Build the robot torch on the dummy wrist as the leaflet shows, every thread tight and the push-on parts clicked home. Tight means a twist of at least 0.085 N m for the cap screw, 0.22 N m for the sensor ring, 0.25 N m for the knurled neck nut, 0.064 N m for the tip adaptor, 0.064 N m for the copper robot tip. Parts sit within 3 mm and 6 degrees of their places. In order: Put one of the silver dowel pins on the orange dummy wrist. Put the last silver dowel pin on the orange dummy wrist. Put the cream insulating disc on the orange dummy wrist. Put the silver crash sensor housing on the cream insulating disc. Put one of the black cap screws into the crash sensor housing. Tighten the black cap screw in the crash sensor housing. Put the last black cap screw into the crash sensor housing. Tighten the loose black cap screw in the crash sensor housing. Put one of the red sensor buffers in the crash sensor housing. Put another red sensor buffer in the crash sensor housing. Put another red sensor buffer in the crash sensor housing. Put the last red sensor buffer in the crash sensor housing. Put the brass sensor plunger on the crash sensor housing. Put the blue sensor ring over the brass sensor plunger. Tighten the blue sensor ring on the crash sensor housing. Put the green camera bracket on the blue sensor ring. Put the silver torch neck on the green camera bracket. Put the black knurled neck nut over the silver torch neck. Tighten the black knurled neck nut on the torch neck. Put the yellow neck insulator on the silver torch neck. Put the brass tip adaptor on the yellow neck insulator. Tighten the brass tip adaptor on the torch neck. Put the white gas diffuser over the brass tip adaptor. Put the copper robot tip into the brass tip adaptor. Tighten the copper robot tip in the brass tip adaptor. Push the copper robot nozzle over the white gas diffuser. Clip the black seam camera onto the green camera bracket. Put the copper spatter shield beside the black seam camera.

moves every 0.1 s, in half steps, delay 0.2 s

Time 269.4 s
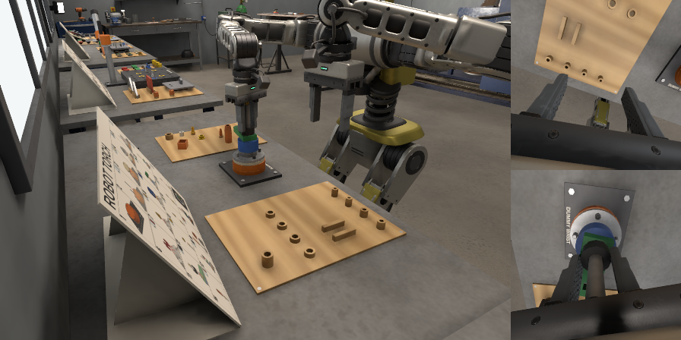C527 R493585479500600500430500428046e480525550 L537563420500600500441500581070e602525396

hold
R500500500500500500460
R500500500500500500460
R500500500500500500460
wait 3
R500500500500500500465
hold
R500500500500502500500
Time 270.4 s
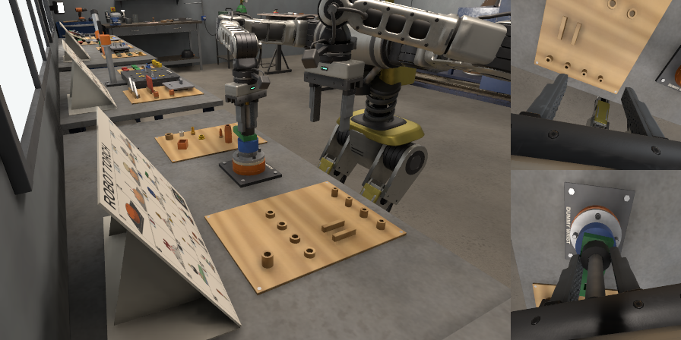C527 R493585479500600500430500428035e480525550 L537563420500600500441500581070e603525396

R500500500500510500500
R500500500500516500500
R500500500500518500500
R500500500500520500500
hold
hold
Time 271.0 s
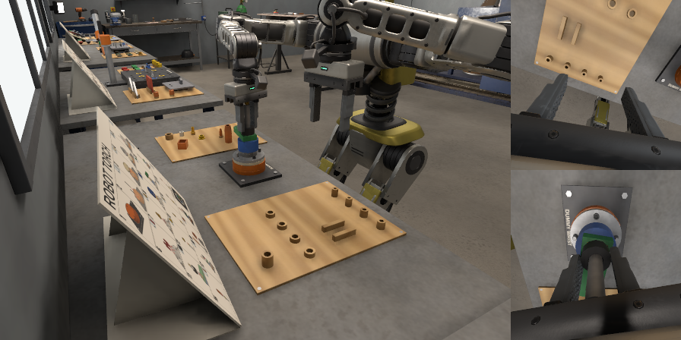C527 R493585479500600500423500436035e480524550 L537563420500600500441500581070e603525396

hold
R500500500500504500511
hold
hold
hold
hold
